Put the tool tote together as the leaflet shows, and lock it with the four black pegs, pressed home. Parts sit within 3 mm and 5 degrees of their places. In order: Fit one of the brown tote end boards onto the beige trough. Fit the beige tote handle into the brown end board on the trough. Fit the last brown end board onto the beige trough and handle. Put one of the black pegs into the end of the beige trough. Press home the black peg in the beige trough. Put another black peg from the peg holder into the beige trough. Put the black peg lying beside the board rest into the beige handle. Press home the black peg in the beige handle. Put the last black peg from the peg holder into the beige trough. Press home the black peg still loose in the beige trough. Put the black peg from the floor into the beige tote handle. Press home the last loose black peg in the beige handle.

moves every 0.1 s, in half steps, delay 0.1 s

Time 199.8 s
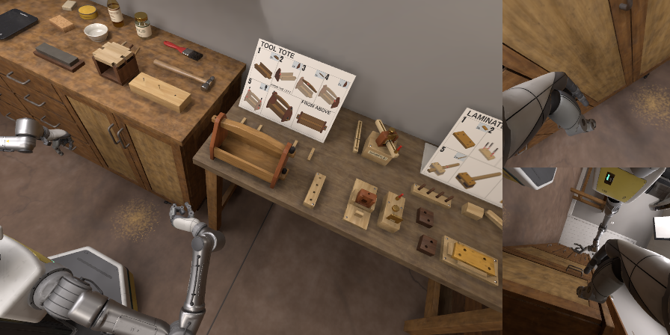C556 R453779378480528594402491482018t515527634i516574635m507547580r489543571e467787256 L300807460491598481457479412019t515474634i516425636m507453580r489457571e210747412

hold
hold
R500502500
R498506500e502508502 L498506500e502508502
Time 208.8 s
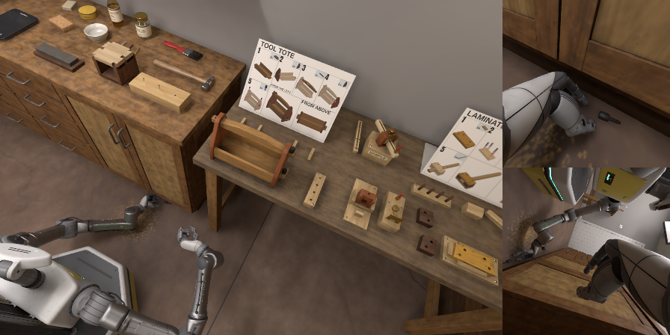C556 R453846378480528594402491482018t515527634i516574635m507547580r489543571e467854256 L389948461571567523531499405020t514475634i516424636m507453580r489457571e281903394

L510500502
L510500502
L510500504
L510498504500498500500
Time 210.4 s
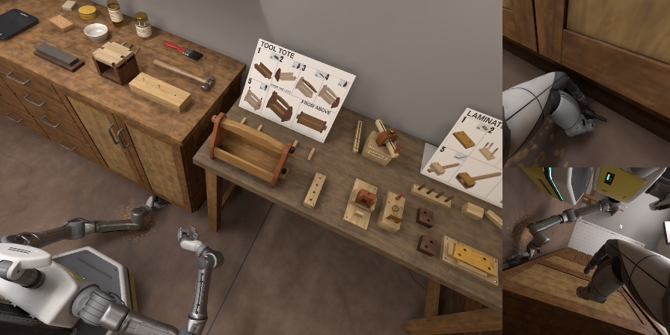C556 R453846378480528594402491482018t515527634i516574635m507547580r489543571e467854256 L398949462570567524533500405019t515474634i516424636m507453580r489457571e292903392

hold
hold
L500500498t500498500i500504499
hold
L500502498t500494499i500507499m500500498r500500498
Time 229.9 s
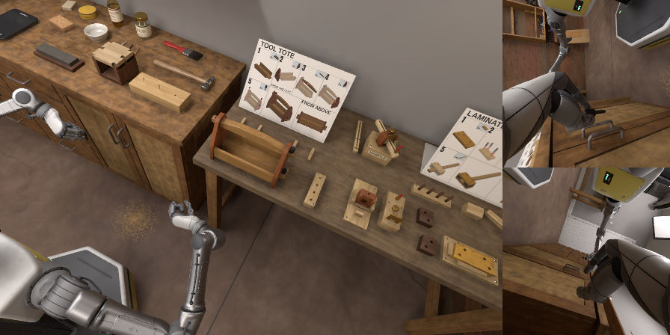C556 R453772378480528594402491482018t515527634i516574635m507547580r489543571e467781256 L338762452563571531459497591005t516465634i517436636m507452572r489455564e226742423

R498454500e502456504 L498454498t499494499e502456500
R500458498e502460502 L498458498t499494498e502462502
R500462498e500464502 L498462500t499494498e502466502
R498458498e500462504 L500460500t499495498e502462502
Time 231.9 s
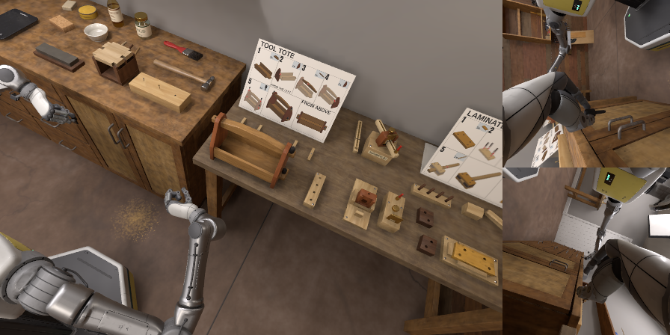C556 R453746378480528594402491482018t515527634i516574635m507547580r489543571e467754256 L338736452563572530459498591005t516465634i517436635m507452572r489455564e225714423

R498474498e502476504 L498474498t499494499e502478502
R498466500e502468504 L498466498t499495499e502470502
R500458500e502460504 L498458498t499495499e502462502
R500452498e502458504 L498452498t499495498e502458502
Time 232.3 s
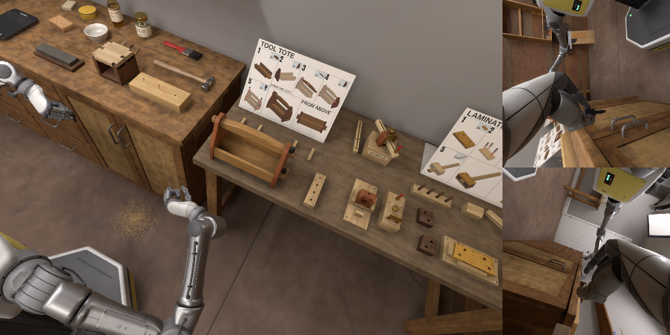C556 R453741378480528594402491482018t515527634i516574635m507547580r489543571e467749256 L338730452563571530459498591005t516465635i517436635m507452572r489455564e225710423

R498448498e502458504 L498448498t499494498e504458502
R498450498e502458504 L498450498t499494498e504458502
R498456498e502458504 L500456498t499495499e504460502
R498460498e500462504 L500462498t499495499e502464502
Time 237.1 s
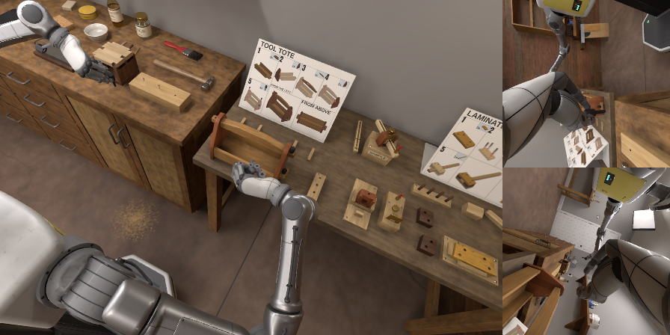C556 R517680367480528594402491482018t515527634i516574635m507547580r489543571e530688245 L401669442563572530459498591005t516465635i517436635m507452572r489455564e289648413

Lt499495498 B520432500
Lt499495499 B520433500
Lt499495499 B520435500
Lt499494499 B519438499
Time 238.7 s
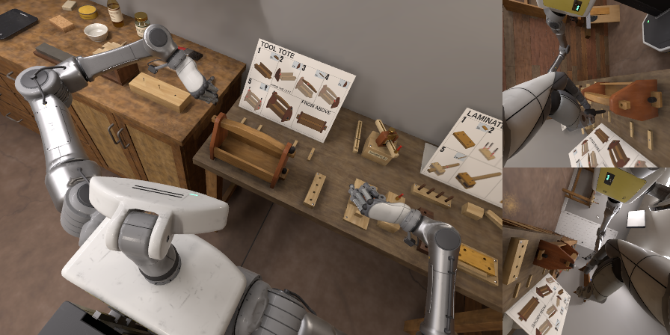C556 R601680353480527594402491482018t515527634i516574635m507547580r489543571e613687231 L485669428563572530459497591005t516465635i517436635m507452572r489455564e372648399

Lt499495498
Lt499495499
Lt499495499
Lt499495499
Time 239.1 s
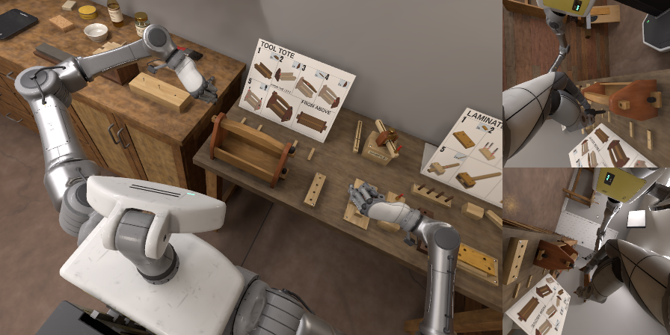C556 R600680353480528594402491482018t515527634i516574635m507547580r489543571e613688231 L485669428563571530459498591005t516465634i517436635m507452572r489455564e372648399

Lt499494499
Lt499494499
Lt499495498
Lt499495498
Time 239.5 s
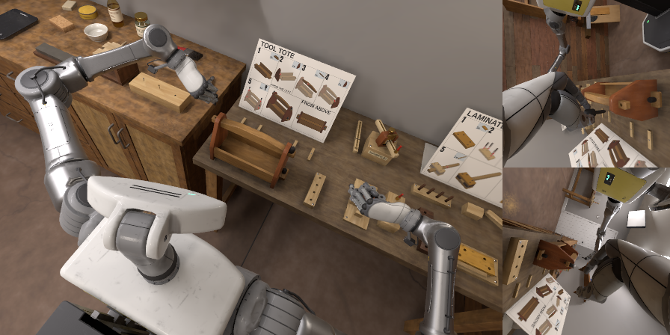C556 R601680353480528594402491482018t515527634i516574635m507547580r489543571e613688231 L485669428563572530459498591005t516465635i517436635m507452572r489455564e372648399

L498508496498500500500t499495498
L500524492496500502500t499495499
L500536492496500502500t499495499
L498540492t499495499
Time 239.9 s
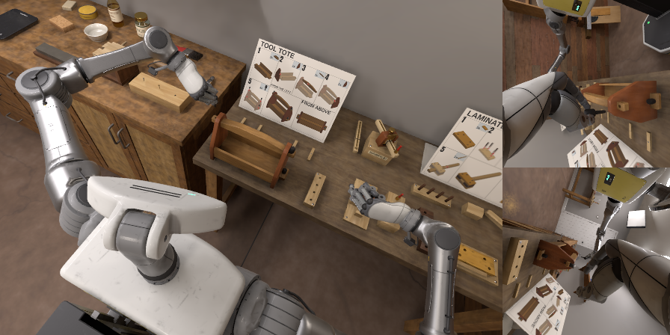C556 R601680353480528594402491482018t515527634i516574635m507547580r489543571e613688231 L485672427563572529459499591005t516465634i517436635m507452572r489455564e372649399

L496534492498500500500t500494499
L496526494t500494499
L498518498t500495499
L498514498t499495498
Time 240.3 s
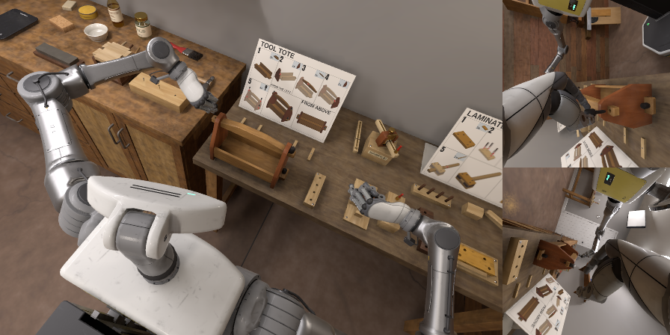C556 R601680353480528594402491482018t515527634i516574635m507547580r489543571e613688231 L485680426562573528459500591005t516465635i517436635m507452572r489455564e371653399

L498508498t500495498
Lt499495498
Lt499495499
Lt499495499
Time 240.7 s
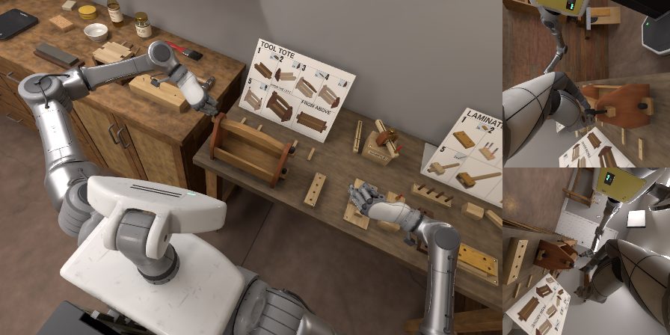C556 R601680353480528594402491482018t515527634i516574635m507547580r489543571e613688231 L485682426562573528459500591005t516465634i517436635m507452572r489455564e371654399

Lt500495499
Lt500494499
Lt500495499
Lt500495499
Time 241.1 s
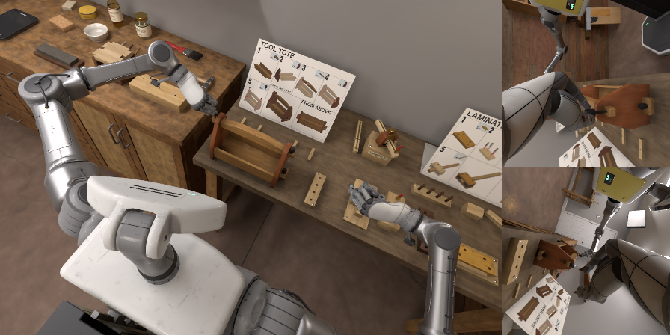C556 R601680353480528594402491482018t515527634i516574635m507547580r489543571e613688231 L485682426562573528459500591005t516465634i517436635m507452572r489455564e371654399

Lt500495499
Lt500495499
Lt500495498
Lt500495498
Lt500495499
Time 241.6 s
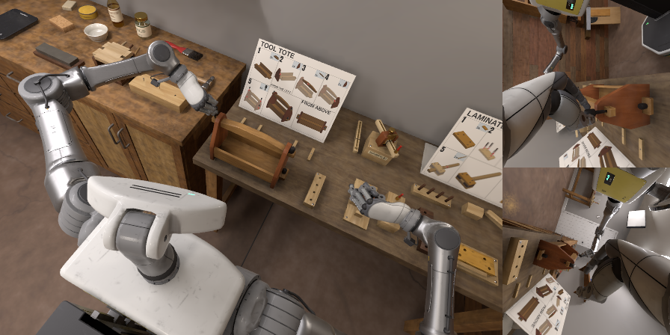C556 R601680353480528594402491482018t515527634i516574635m507547580r489543571e613688231 L485682426562573528459500591005t516465634i517436635m507452572r489455564e371654399

L498500498t500495499
Lt500495499
L498502498t500495499
Lt500495499
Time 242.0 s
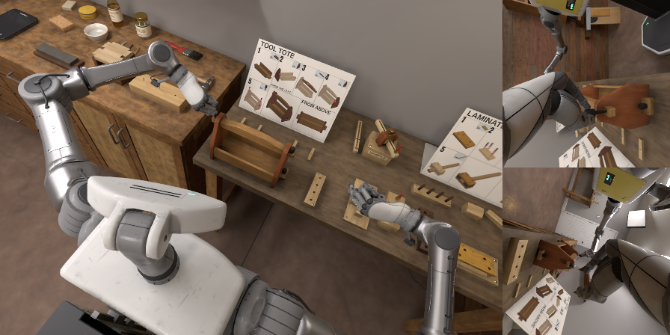C556 R601680353480528594402491482018t515527634i516574635m507547580r489543571e613688231 L485682426562573528459500591005t516465634i517436635m507452572r489455564e371654399

L498502498t500495499
Lt500495498
L498502498t500495498
L498502498t500495499
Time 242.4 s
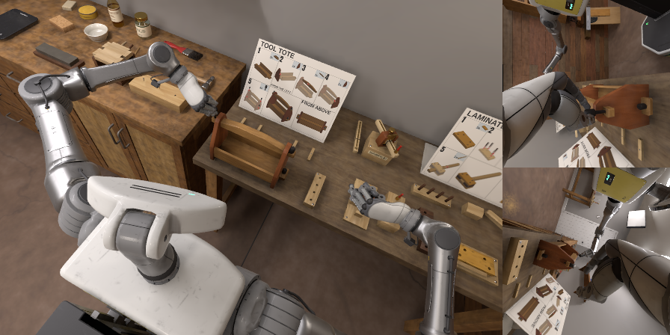C556 R601680353480528594402491482018t515527634i516574635m507547580r489543571e613688231 L485683426562573528459500591005t516465634i517436635m507452572r489455564e371654399

L498502498t500495499
L498502498t500495499
Lt500495499
L498498500t500493499i501506498
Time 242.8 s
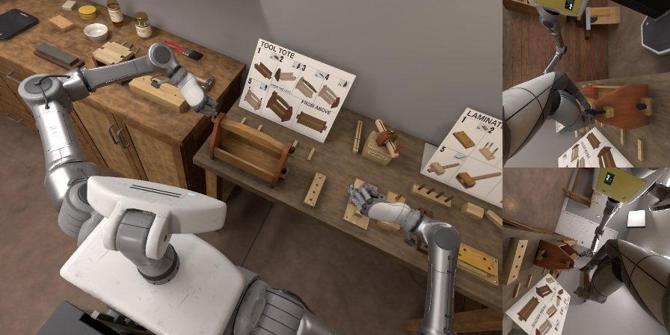C556 R601680353480528594402491482018t515527634i516574635m507547580r489543571e613688231 L485683426562573528459500591005t516465634i517436635m507452572r489455564e371654399

Lt500493499
Lt500493498m500500499r500500499
Lt500494498
Lt500494498
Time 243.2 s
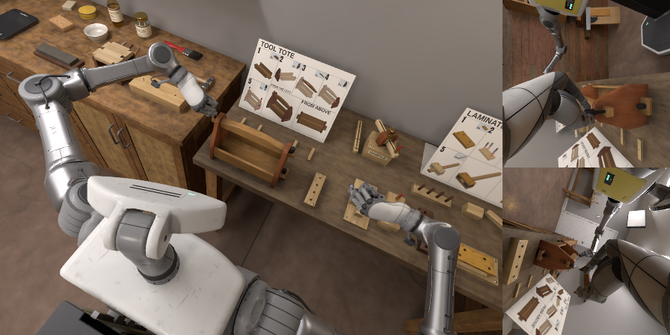C556 R601680353480528594402491482018t515527634i516574635m507547580r489543571e613688231 L485683426562573528459500591004t516464635i517436635m507452572r489455564e371654399

Lt500494498
L500498498t499495499i500505499
Lt499495499m500500501r500500501
L500496496t499495499
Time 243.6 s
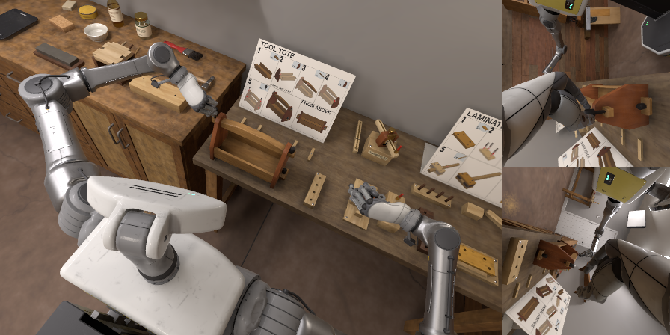C556 R601680353480528594402491482018t515527634i516574635m507547580r489543571e613688231 L485683426562573528459500591004t516465634i517436635m507452571r489455563e371654399

L500498496t500495498
Lt500495498i501504498
L498502498t500495499
L498502498t500495499
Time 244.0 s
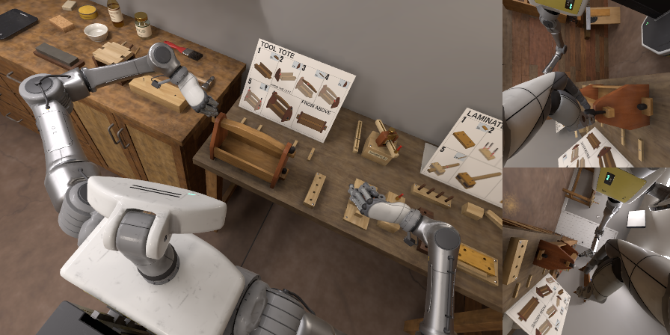C556 R601680353480528594402491482018t515527634i516574635m507547580r489543571e613688231 L485683425562573528459500591005t516465634i517436635m507452572r489455564e371654399

L498502498t499495499
L498504500t499495499
L498498498t500493498i501506498
Lt500493498m500500499r500500499
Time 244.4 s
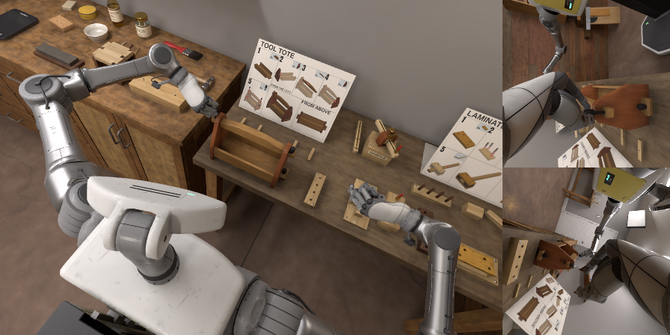C556 R601680353480528594402491482018t515527634i516574635m507547580r489543571e613688231 L485684425562573528459500591004t516465634i517436635m507452572r489455564e371655399

Lt500493498
Lt499494498m500500498
Lt499494498
Lt499494498
L498498500t499495499i500504499
L498498502t499495499m500500501
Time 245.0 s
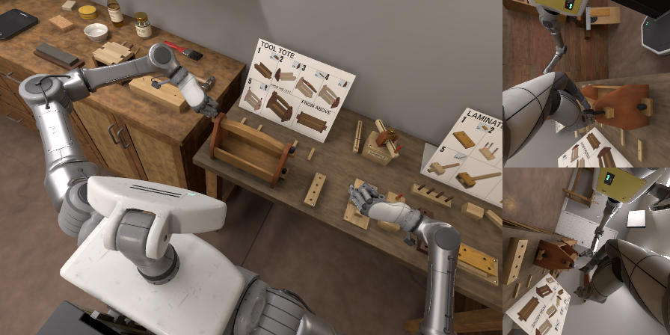C556 R601680353480528594402491482018t515527634i516574635m507547580r489543571e613688231 L485683425562573528459500591004t516464634i518437635m507452570r489455563e371654399

L500498502t499495499r500500501
Lt499495499m500500502
Lt499495499
Lt499495499
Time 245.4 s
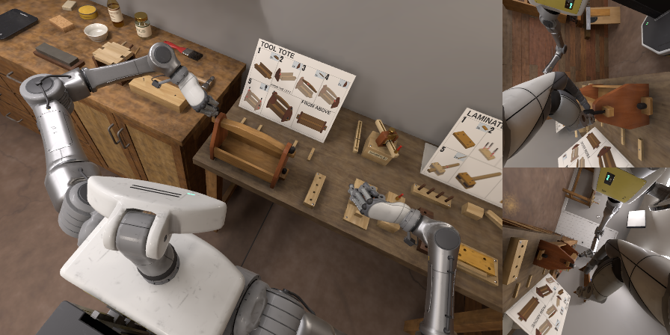C556 R601680353480528594402491482018t515527634i516574635m507547580r489543571e613688231 L486683426562573528459500591004t516464634i517436635m507452571r489455564e372654399

Lt499495499
Lt499496499
L498500498t499496499
L498502498t499495499
Lt499495499
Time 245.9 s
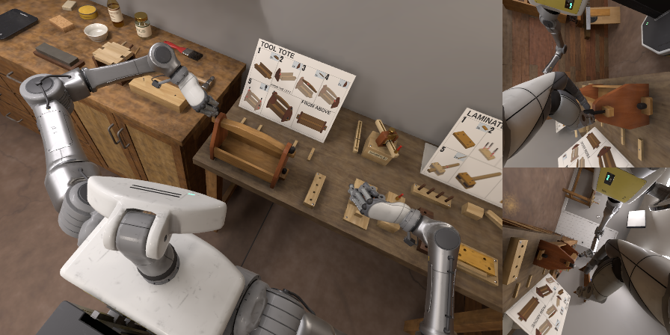C556 R601680353480528594402491482018t515527634i516574635m507547580r489543571e613688231 L486683426562573528459500591004t516464635i517436635m507452572r489455564e372654399

L498500498t499495499
L498502498t499495499
Lt499495499
L498502498t499495499
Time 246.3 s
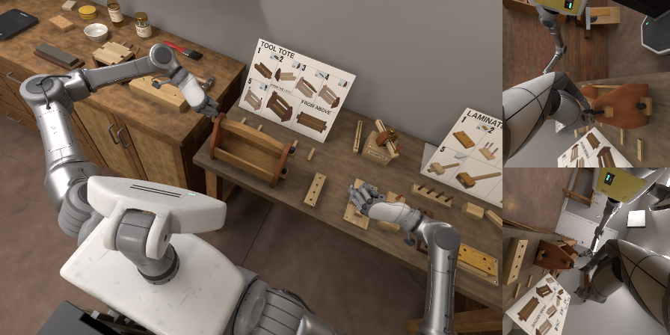C556 R601680353480528594402491482018t515527634i516574635m507547580r489543571e613688231 L486684426562573528459500591004t516464635i517436635m507452572r489455564e372655399

L498502498t499496498
L498502498t499496498
L498502498t499495499
L498504498t499495499
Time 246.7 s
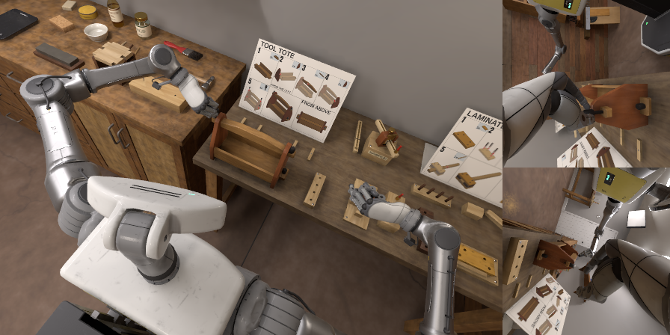C556 R601680353480528594402491482018t515527634i516574635m507547580r489543571e613688231 L486685426562573528459500591004t516464634i517436635m507452572r489455564e372655399

L498504498t499495499
L498502498t499495499
L498502498t499495499
Lt499495499
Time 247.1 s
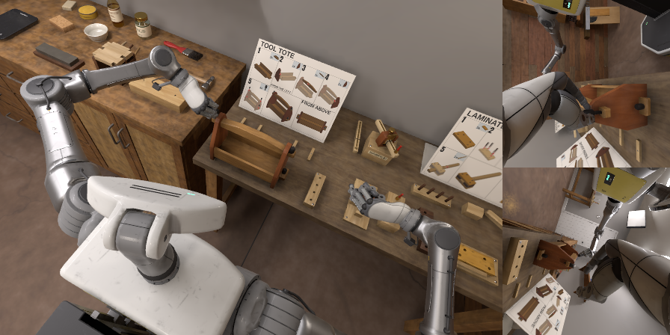C556 R601680353480528594402491482018t515527634i516574635m507547580r489543571e613688231 L485686426562573528459500591004t516464635i517436635m507452572r489455564e371656399

Lt499495498
Lt499495498
Lt499495498
Lt499496499i501503499
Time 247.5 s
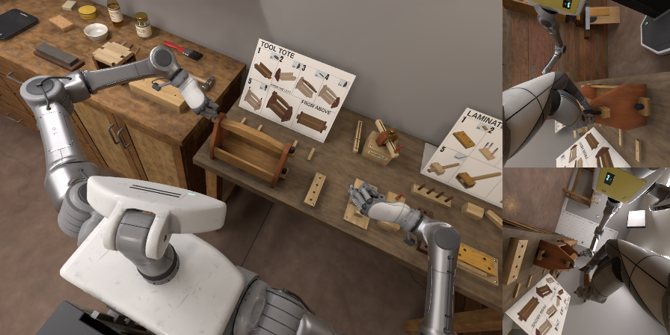C556 R601680353480528594402491482018t515527634i516574635m507547580r489543571e613688231 L485686426562573528459500591004t516464634i517436635m507452572r489455564e371656399

Lt500499500i500501500
Lt500501500i500499500
hold
Lt500501500i500499500
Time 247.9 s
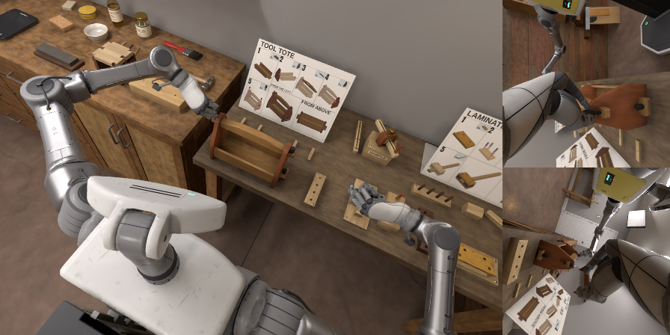C556 R601680353480528594402491482018t515527634i516574635m507547580r489543571e613688231 L485686426562573528459500591006t516465635i517436635m507452572r489455564e371656399

Lt500501500i500498500
Lt499503500i499496500
Lt499507500i499492500m500500502r500501503
Li499492501r500501505
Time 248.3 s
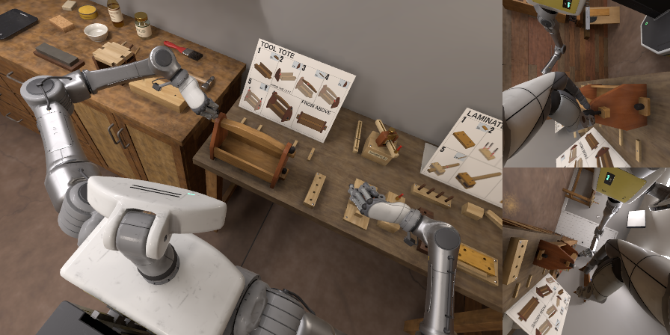C556 R601680353480528594402491482018t515527634i516574635m507547580r489543571e613688231 L486686426562573528459500591008t516467635i517434635m507452572r489455564e371656399

Lm500500502r500501505
Li500498500m500500502r500501504
Lm500500502
Lm500500502
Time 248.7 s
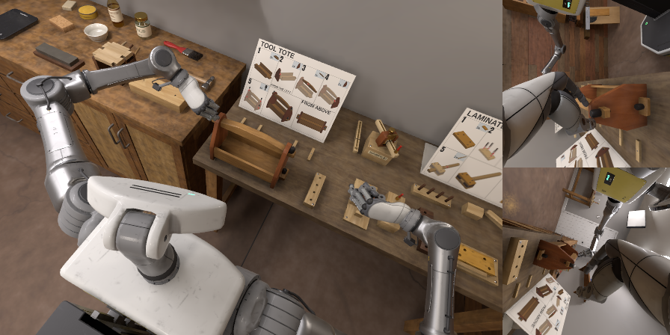C556 R601680353480528594402491482018t515527634i516574635m507547580r489543571e613688231 L486686426562573528459500591018t515473634i516426635m507452575r489457570e371656399

Lm499500502r500500501
Lm499500502
Lm500500502
Lm500500502
hold
Lm500500502
Lm500501501
hold
L498496500
L498486504
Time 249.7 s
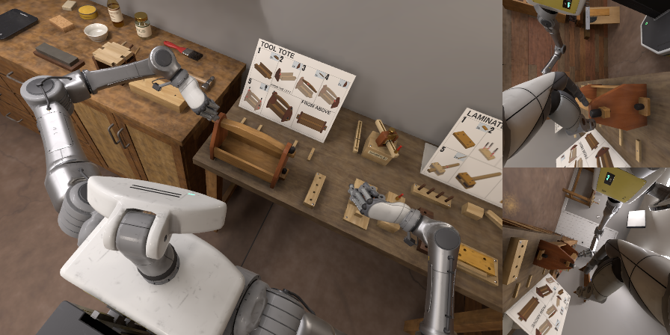C556 R601680353480528594402491482018t515527634i516574635m507547580r489543571e613688231 L486686426562573528459500591018t515473635i517426635m507453580r489457571e371656399

L496478506
L496484510
L494492512
L494498512
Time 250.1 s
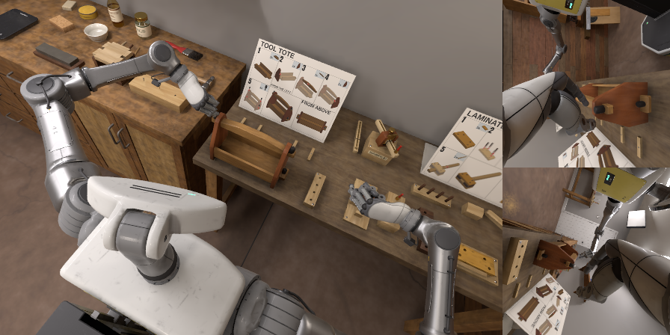C556 R601680353480528594402491482018t515527634i516574635m507547580r489543571e613688231 L485683427562573528459500591018t515473635i517426635m507453580r489457571e372655399

L496498512
L496500510
L496500510
L494500510
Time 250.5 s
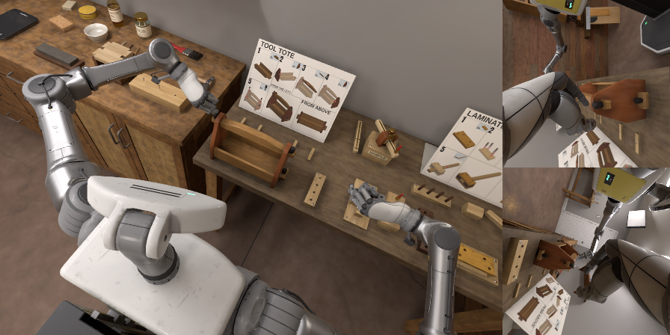C556 R601680353480528594402491482018t515527634i516574635m507547580r489543571e613688231 L484683431562573528459500591018t515473635i517426635m507453580r489457571e373655400

L494500508
L496504506
L498508504
L498508500
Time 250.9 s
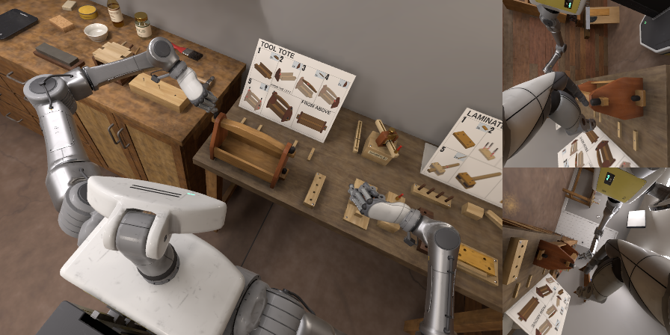C556 R601680353480528594402491482018t515527634i516574635m507547580r489543571e613688231 L484684433562573528459500591018t515473635i517426635m507453580r489457571e373655400

L498508498
L498506498
L498506498
L498506498
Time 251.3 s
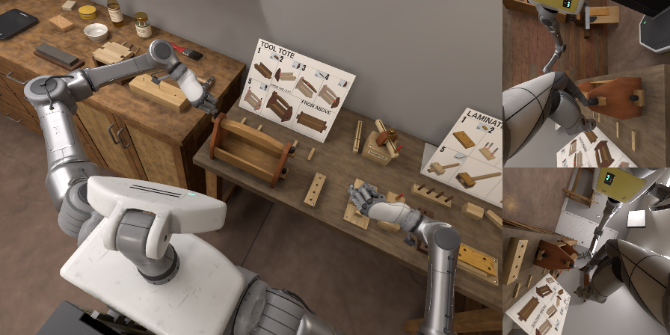C556 R601680353480528594402491482018t515527634i516574635m507547580r489543571e613688231 L484685433562573528459500591018t515473635i516426635m507453580r489457571e373656400

L498508498
Li500499501
L498510500
hold
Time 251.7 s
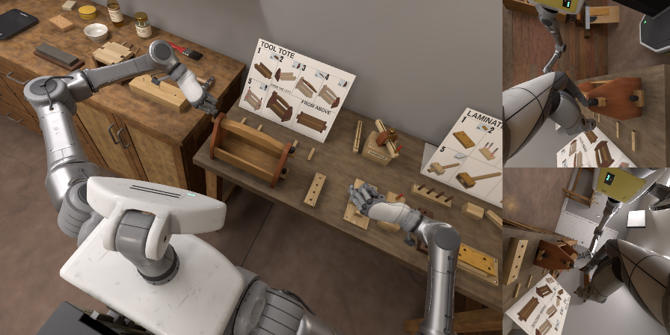C556 R601680353480528594402491482018t515527634i516574635m507547580r489543571e613688231 L484686433563573528459500591017t515473635i516426635m507453580r489457571e373657400

hold
L500512498
L500510498i501498501
L498504500
L498498500
L500488498i501498500
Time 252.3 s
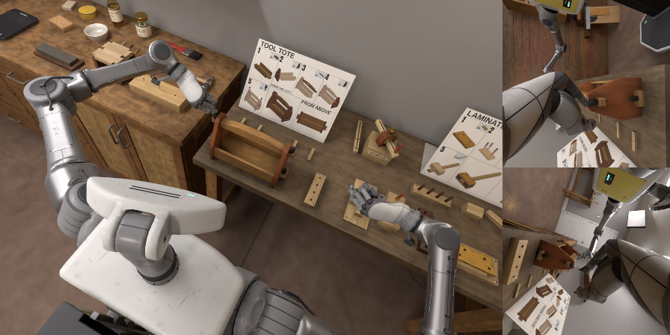C556 R601680353480528594402491482018t515527634i516574635m507547580r489543571e613688231 L483686433563573528459501591018t515473635i516426636m507454580r489457571e373657400

L500482498
L498484498
Li499501500
L498498498
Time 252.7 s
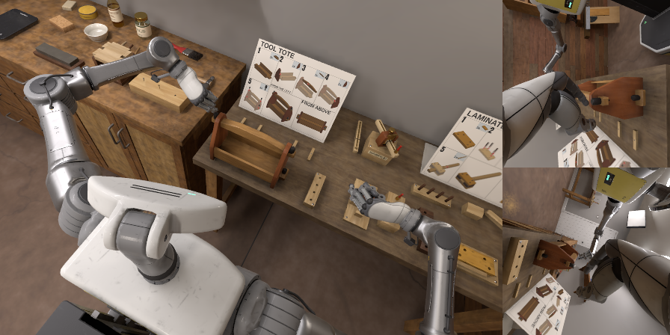C556 R601680353480528594402491482018t515527634i516574635m507547580r489543571e613688231 L484683433562573528459500591019t515473635i517424636m507453580r489457571e373655400

hold
L496494498t500501500i500500499
L490476502t499504500i500496500
L478458506t499508500i500492500
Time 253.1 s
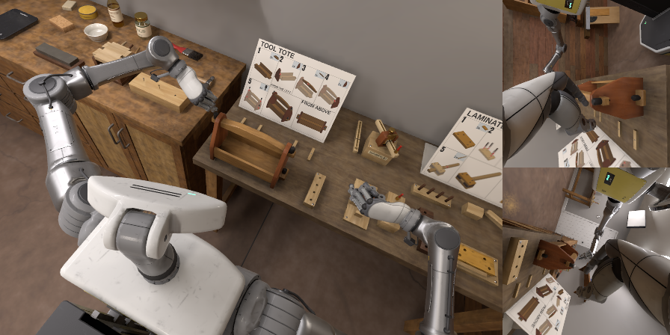C556 R601680353480528594402491482018t515527634i516574635m507547580r489543571e613688231 L483682433562573528459500591019t515474635i516425635m507453580r489457571e373655400

L458452507t499510499i500490500
L440450507t499510500i500491500
L430454507t499506500i500494500
L430460507
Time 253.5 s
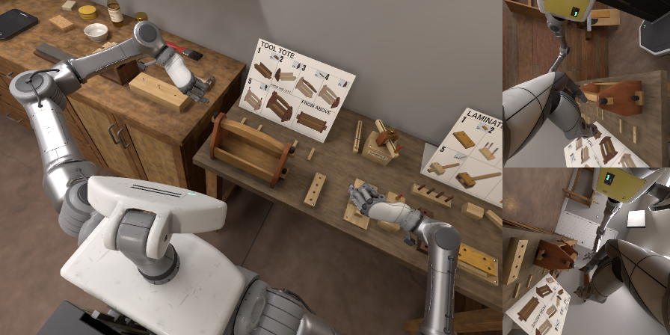C556 R601680353480528594402491482018t515527634i516574635m507547580r489543571e613688231 L473672435562573528459500591036t513485634i516413636m507453580r489457571e369650397

L442468507
L458478505
L478488504
hold
